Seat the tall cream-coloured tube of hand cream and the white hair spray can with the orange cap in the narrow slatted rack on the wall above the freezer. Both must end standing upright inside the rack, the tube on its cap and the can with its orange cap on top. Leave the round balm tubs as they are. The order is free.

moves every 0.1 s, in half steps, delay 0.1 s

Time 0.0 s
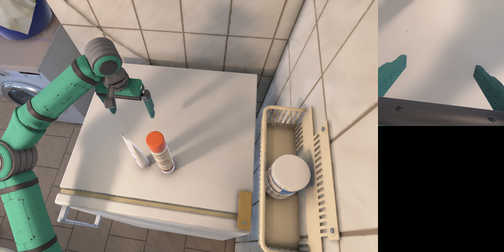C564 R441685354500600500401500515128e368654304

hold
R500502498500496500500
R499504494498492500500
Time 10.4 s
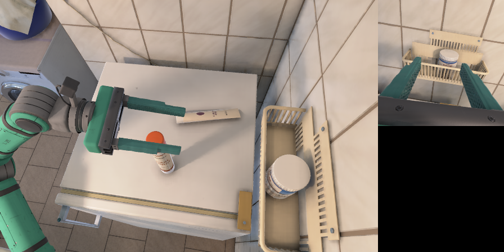C564 R485615302598519490490500400074e344666299

R407552500498500498500
R411558505500500498518
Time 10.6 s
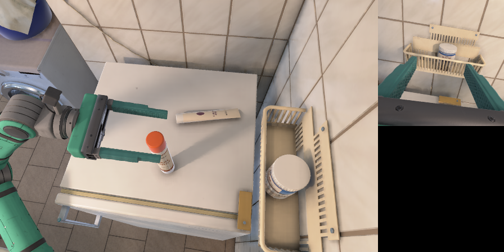C564 R478619302598518490490500400090e340671298

R416564511e446584478
R424570518500502502500e454580477
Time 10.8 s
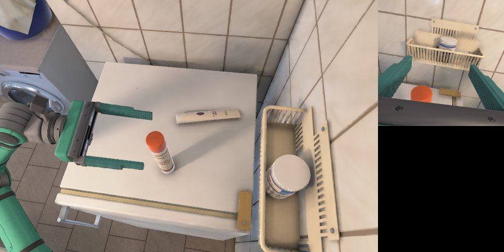C564 R468626303598517491491500400108e333680296

R431576523499502506500
R441582528499500506500
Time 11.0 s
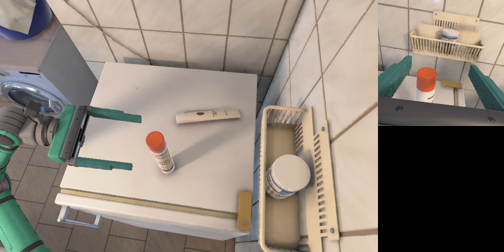C564 R458636306598518490490500400108e325694292

R459584528501500506500
R473580527501500508505
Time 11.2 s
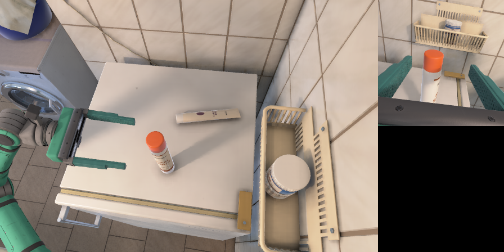C564 R453645309598519491491500400108e323702290

R490564519499500508500
R499542512499500506500
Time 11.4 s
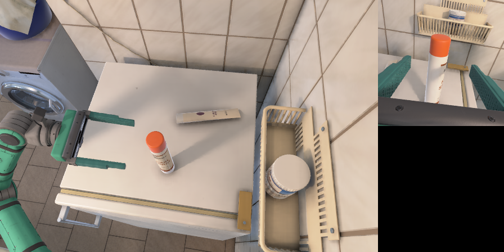C564 R452652312597522491491500400113e322707289

R504522504500500504497
hold
